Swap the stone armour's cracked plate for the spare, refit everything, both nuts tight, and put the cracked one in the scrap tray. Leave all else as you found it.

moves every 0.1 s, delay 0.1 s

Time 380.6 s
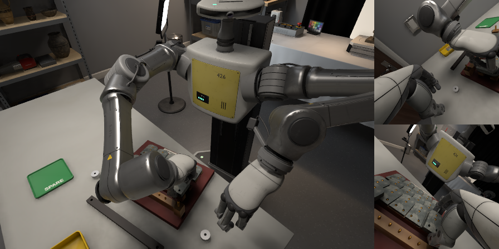C540 R488630345504600505552493585053t513516634i526585636m506585635r489544570e452570397 L522614313500600501578499562035t514475634i525424635m507423635r489457571e629554347

Rt500508499i499495499m500496499r500500497
Rt500507499r500500497
Rt500508499r500500497
Rt500508499i500496500r500500497
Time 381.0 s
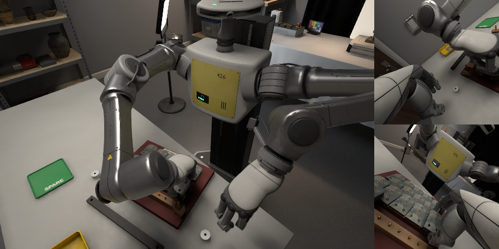C540 R488630345504600505552494585052t513517634i525585635m507585635r489544566e452570397 L522614313500600501578499562035t514475634i525424635m507423635r489457571e629554347

R500498502
R500497502t500508499r500501498
R500496502
R500495502
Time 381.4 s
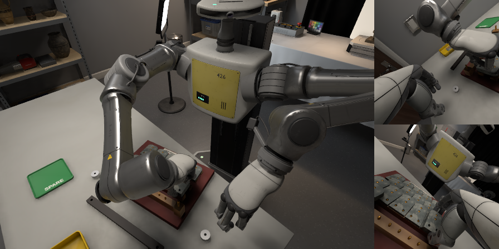C540 R488629345504600505552493585052t513517634i526585635m507585635r489544563e452570397 L522614313500600501578499562035t514475634i525424635m507423635r489457571e629554347

R500494502t500508500r500501499
R500493502t500508500
R500493502t500508499
R500494502
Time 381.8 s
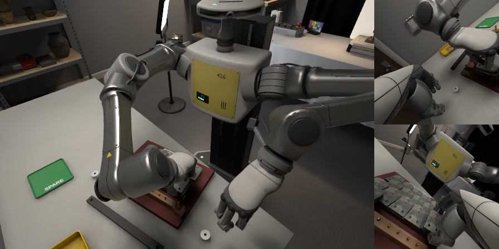C540 R488627345504600505552494585052t513517634i526585635m507585635r489546562e452569397 L522614313500600501578499562035t514475634i525424635m507423635r489457571e629554347

hold
hold
hold
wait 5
R490499503
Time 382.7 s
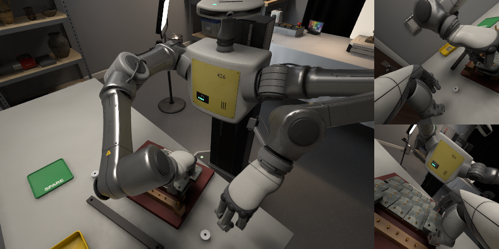C540 R488626345504600505552493585052t513517634i526585635m507585635r489546562e452569397 L522614313500600501578499562035t514475634i525424635m507423635r489457571e629554347

R479499504
R473498504
R473498504
R474498504
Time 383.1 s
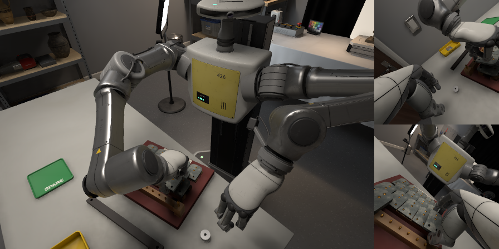C540 R480626345504600505552494585052t513517634i526585635m507585635r489546562e447568399 L522614313500600501578499562035t514475634i525424635m507423635r489457571e629554347

R475500504
R478503504500501500500
R482505504
R489505503
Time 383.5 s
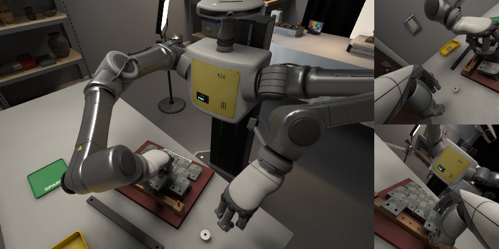C540 R470627346504600505553493585052t513517634i526585635m507585635r489546562e442569401 L522614313500600501578499562035t514475634i525424635m507423635r489457571e629554347

R496505502
R500503502
hold
hold
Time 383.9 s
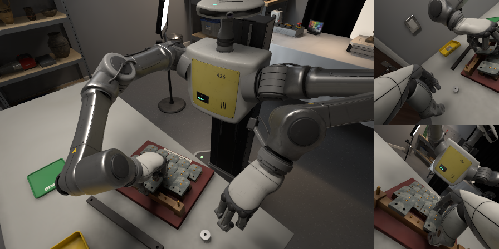C540 R468629346504600505553493585052t513517634i526585635m507585635r489546562e441570401 L522614313500600501578499562035t514475634i525424635m507423635r489457571e629554347

hold
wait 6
R500500502501500500500
hold
R500500502501500499500
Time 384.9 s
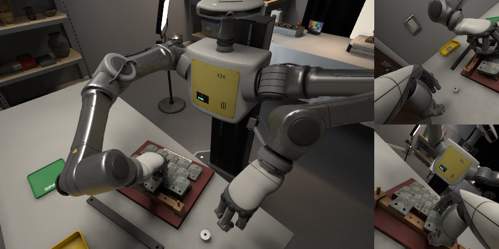C540 R468629347504600506553492584052t513517634i526585635m507585635r489546562e442571400 L522614313500600501578499562035t514475634i525424635m507423635r489457571e629554347

R500499502501500499500
R500499502501500499500
hold
hold
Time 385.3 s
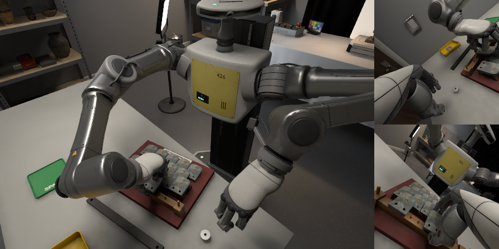C540 R468629347505600508553491584052t513517634i526585635m507585635r489546562e442572400 L522614313500600501578499562035t514475634i525424635m507423635r489457571e629554347

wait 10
R501499503500501500500
R501500503
hold
R500500502
R501501502
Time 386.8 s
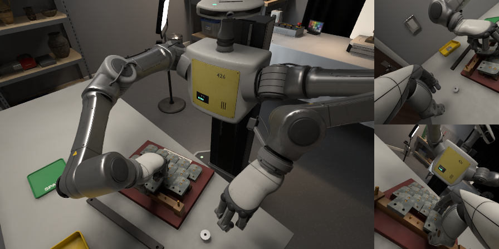C540 R469630347505600508554491584052t513517634i526585635m507585635r489546562e441572400 L522614313500600501578499562035t514475634i525424635m507423635r489457571e629554347

R501502502
R500502502
R500502502
R500503502
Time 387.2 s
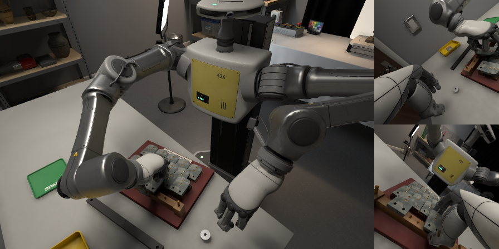C540 R469630347505600508554491584052t513517634i526585635m507585635r489546562e441572400 L522614313500600501578499562035t514475634i525424635m507423635r489457571e629554347

R500503502
R500503502
hold
hold
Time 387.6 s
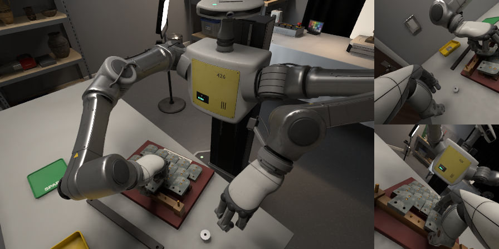C540 R469631347505600508554491584052t513517634i526585635m507585635r489546562e441573400 L522614313500600501578499562035t514475634i525424635m507423635r489457571e629554347

Rt500507500
Rt500507500
Rt500507500
Rt500507499
Rt500507499
Rt500506500m500498500
Rt500502500i500499500m500499500
Rt500500501i500501500m500501500
Rt500499500
Ri500501500m500502500
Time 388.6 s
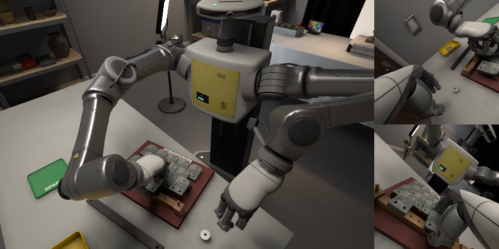C540 R469631347505600508554491584054t513515635i526585635m507585635r489546562e441573400 L522614313500600501578499562035t514475634i525424635m507423635r489457571e629554347

Rt500499499i500502500
Rt500498500i500503500m500504500
hold
Rm500504500
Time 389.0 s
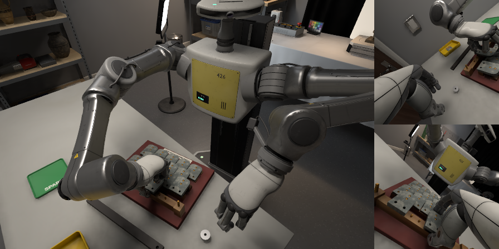C540 R469632347505600508554490584059t512513634i526588635m507588635r489546562e441573400 L522614313500600501578499562035t514475634i525424635m507423635r489457571e629554347

hold
hold
Rm500499500
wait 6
Rt500499500i500502500m500501500
Rt499496500i500504500m500504501r500499504
Ri500504500r500499506
Rr500498507
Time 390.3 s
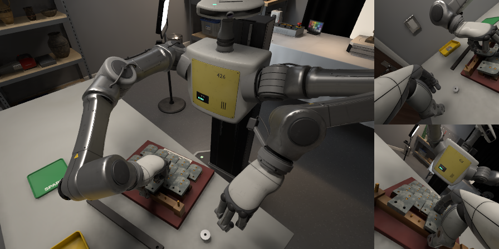C540 R469632347505600508554490584064t512511634i526591635m507591635r489545564e441573400 L522614313500600501578499562035t514475634i525424635m507423635r489457571e629554347

Rm500502500r500499505
Rm500502500
hold
Rr500500501
